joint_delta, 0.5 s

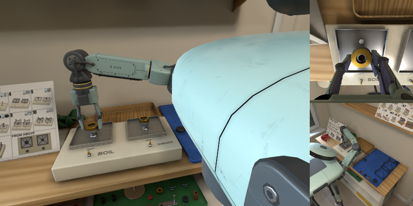R joints -4 114 -84 77 -68 101 82, 617 404 120, 0 0 -100, 5 -100 0, 52. Torso joints 581. Base. Camera 6 233 443, 91 -13 -39, -15 -99 -4

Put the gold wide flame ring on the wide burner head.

R502498502501502498500515
